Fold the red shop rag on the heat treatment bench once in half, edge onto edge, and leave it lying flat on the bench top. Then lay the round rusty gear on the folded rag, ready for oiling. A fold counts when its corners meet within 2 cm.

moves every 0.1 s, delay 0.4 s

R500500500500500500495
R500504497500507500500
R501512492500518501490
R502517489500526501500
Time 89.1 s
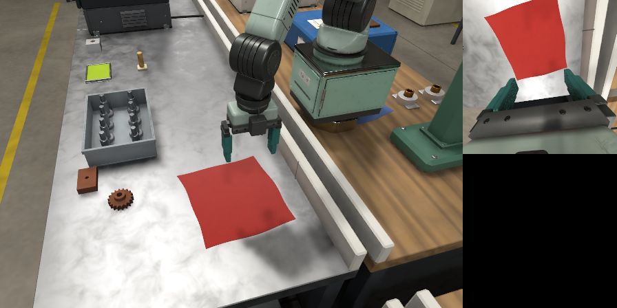C542 R508628391500600500596500527094e542514440

R501519489501529501496
R500519488501530501500
R501518488500529501495
R502518488500528501500
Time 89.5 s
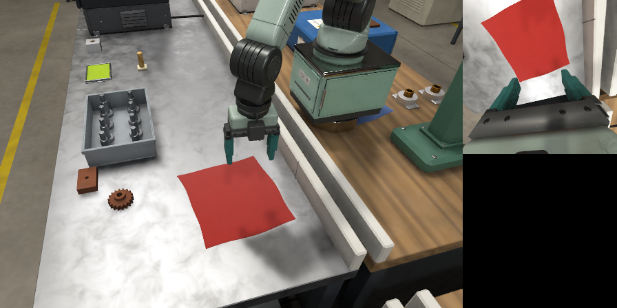C542 R508631389499600500599501511084e543516438

R501518489500528501495
R501519488500529501500
R501518488500529501495
R502518488501528501500
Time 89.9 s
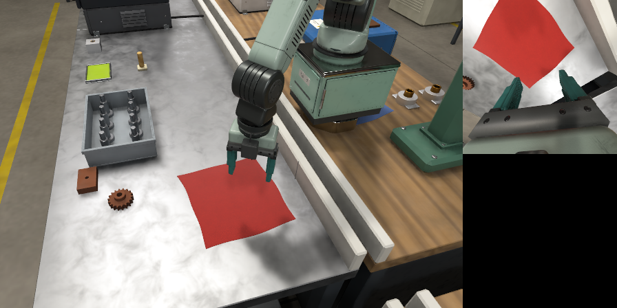C542 R508638384498600502595502470075e545522430

R501518489501528501497
R501521489500527501500
R502525490500524501500
R501532491500520501500
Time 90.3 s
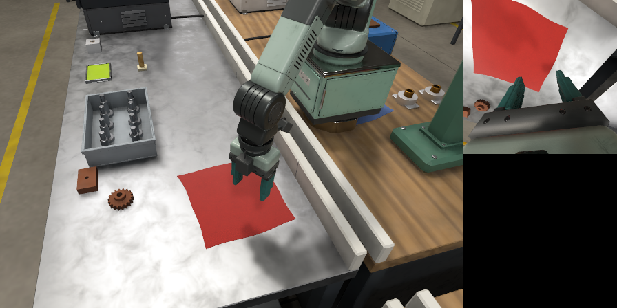C542 R509646379498600503575503434065e548529423

R501538492500514501500
R501532494500509500500
R501515497
hold
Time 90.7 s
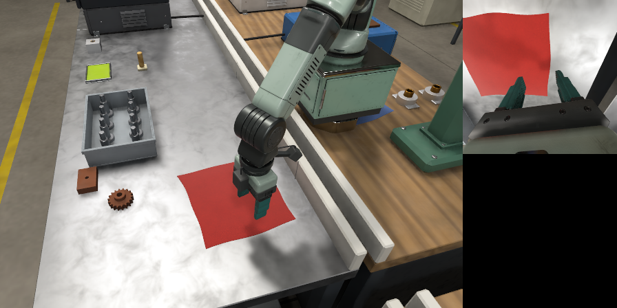C542 R509655375498600505547505412062e551539416

hold
R499509499
R499518499
R500523499
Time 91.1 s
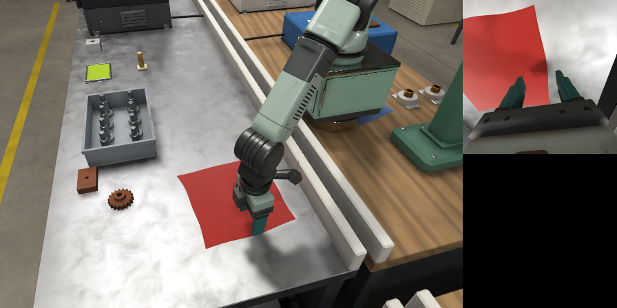C542 R509665373498600505537505407062e550548411

R500521498499500501500
R499518499
R500515500
R500510500
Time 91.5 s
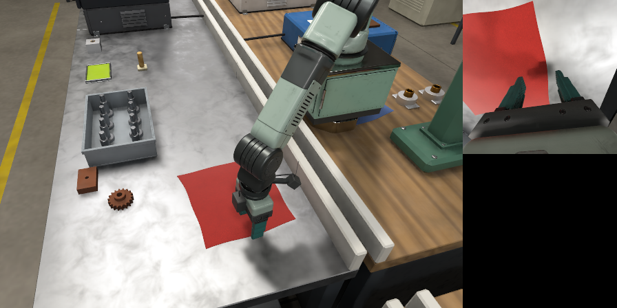C542 R509670373498600505537505407062e550551410

R500512500
hold
R500500500500500500500
hold
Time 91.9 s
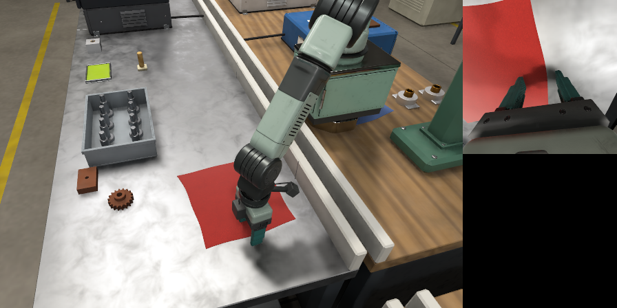C542 R509675372498600503537504407061e548556409

hold
hold
hold
R500501502502500501500
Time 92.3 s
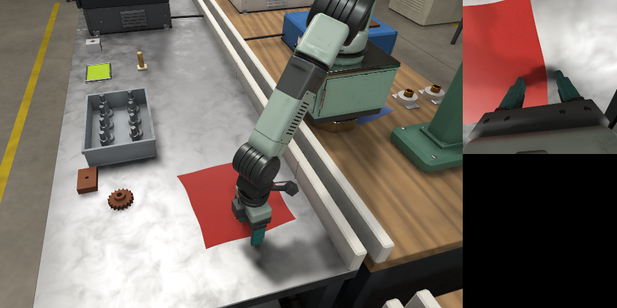C542 R509675372500600502537502407062e547555410

R500501503503501501500
R500502504
hold
hold
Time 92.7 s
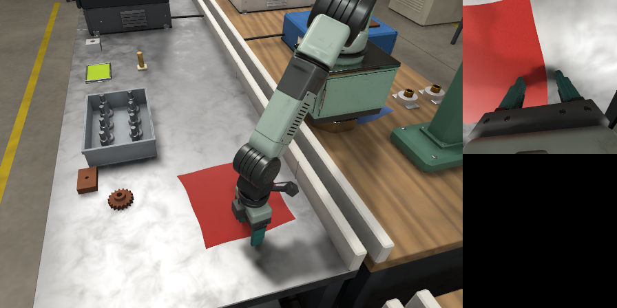C542 R509675372499600503537503407062e547556410

R498502508501500501495
R496501513501499501490
R495501514
R495500512502500500494
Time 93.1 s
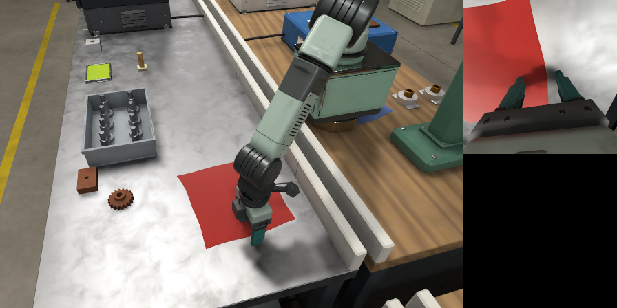C542 R509675372498600504536504407063e548556409

R497498508
R497495507501500500494
R498492504
R498491504500500500494
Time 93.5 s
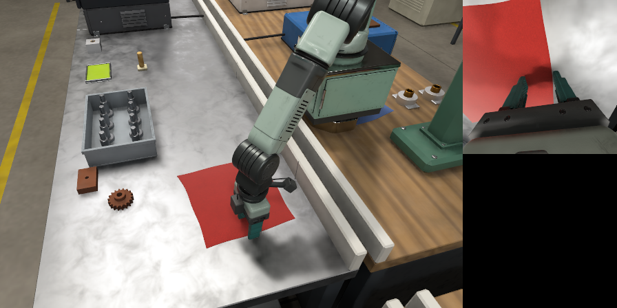C542 R508675376498600504537504407053e547554410

R499490504
R498490504500500500494
R497492503
R495494502500500500495
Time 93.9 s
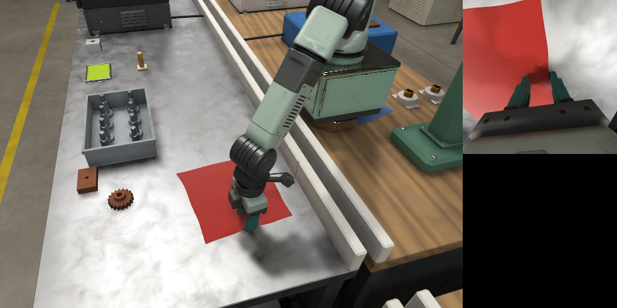C542 R507673379498600505537506407036e547552411

R491497501
R488502500500500500494
R485506499
R485508498500500500494
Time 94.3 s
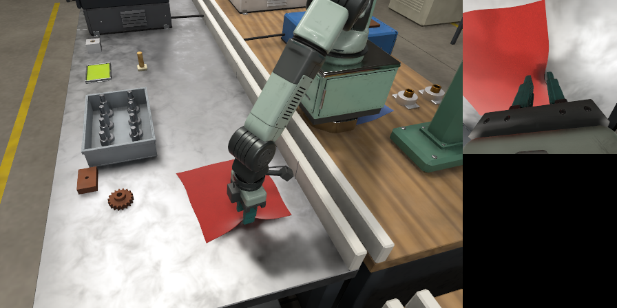C542 R506669380498600505537506407024e547549412

R488507497
R494506496500500500488
R498504495
R500503495
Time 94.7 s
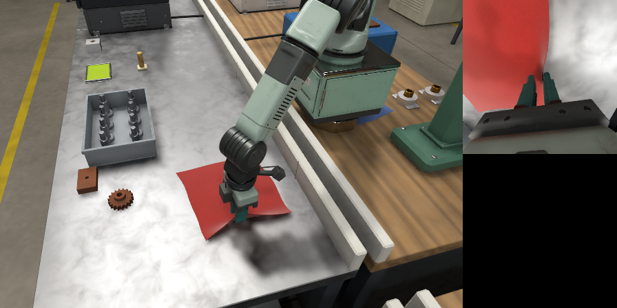C542 R501670380498600505537506407013e544550413

R502502496
hold
R501502500
hold
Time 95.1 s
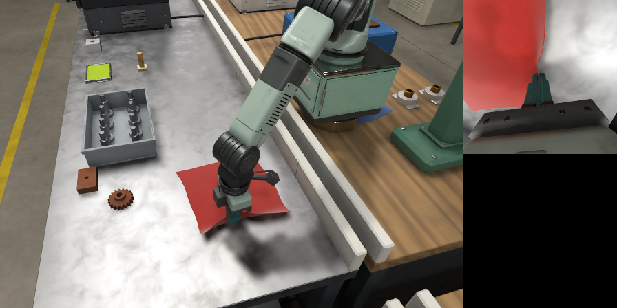C542 R498672378498600505537506407002e542554413

hold
R498479509497500499500
R495457519494501496500
R488450533491504488500
R484459547491507479500
R474474556496507476500
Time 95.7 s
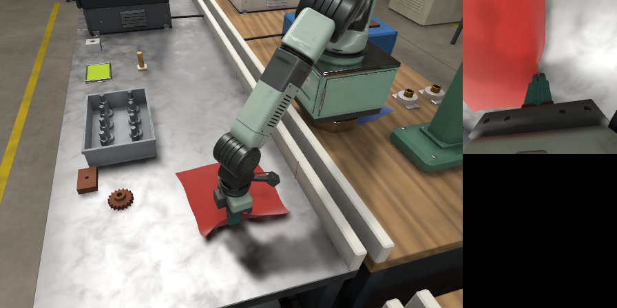C542 R499672378498600505537505407002e542555412

R470489558501505480500
R473511562500499493500
R478528565494495505500
R485540551481498507500e463504547
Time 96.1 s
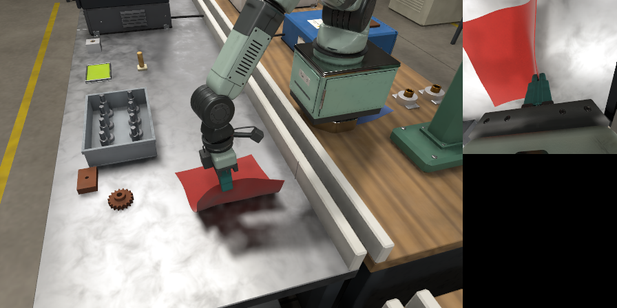C542 R493654393517598493530488405002e531537427

R486543536470504503500e448520567
R488536523470507501500e450529572
R492520513481505501500
R497506503
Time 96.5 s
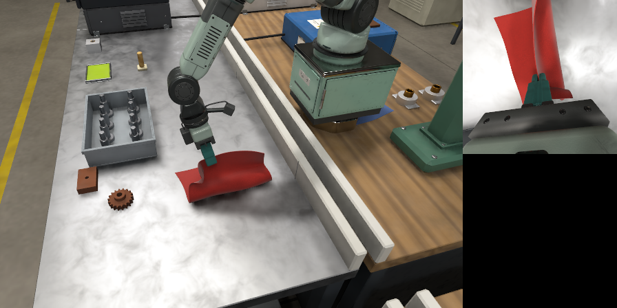C542 R484658415525596491530484406002e515537442

hold
hold
hold
R500500500
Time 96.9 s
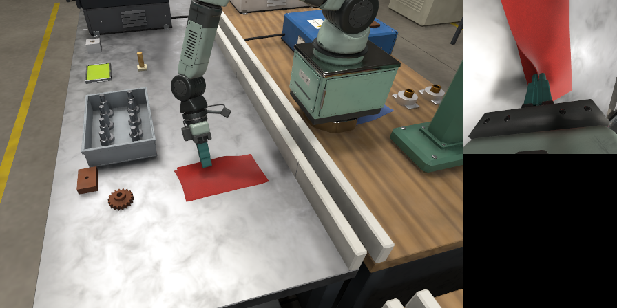C542 R480671426520588456526452416002e498546467

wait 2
R500500501500500499510
R499499503500500500514
R498497505
R497494507
R496489510
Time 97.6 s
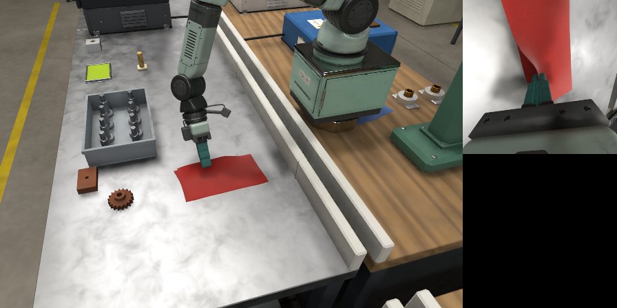C542 R480672426520588456526452416002e498546468

R496486510
R497490507
hold
hold
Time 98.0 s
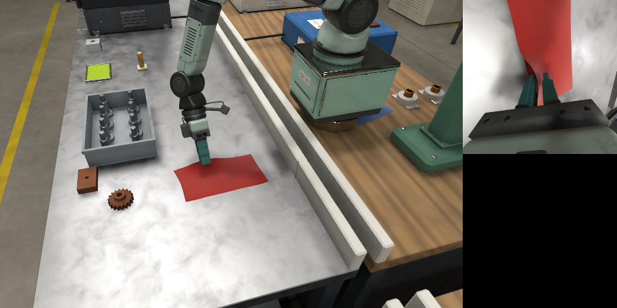C542 R479670428520588456526452416016e498545469

hold
R487482491501499503526
R473467483503498507537
R459470474506497512500
R454488471508497514537
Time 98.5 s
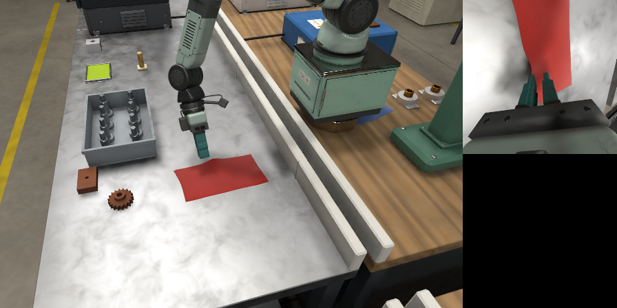C542 R478667431520588456526452416016e499542470

R448497466508496516500
R446500467508496517520
R445501466508496517500
R445501466508496517512
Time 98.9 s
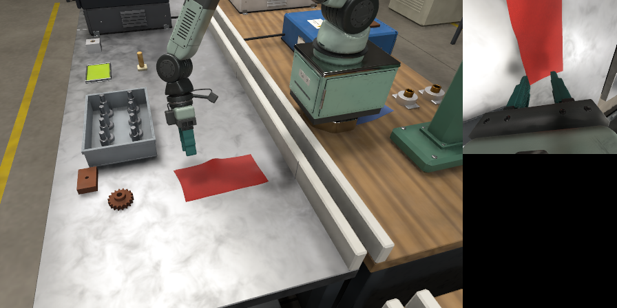C542 R466657424511592462533461414050e504537464

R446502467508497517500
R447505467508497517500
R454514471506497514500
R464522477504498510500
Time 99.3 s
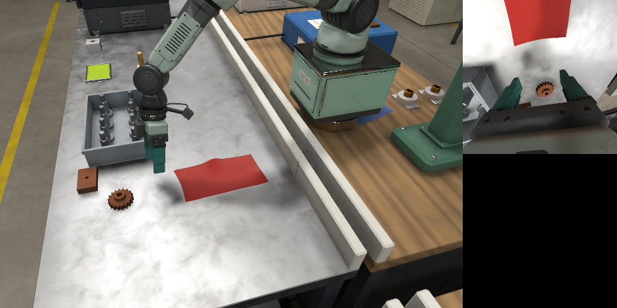C542 R446657412494596472544477413077e507545448

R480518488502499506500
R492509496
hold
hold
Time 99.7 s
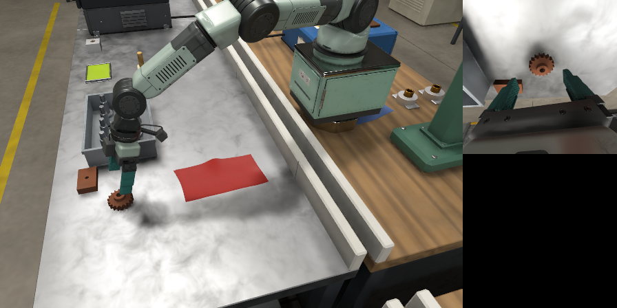C542 R424660398473595482551498414089e507565438

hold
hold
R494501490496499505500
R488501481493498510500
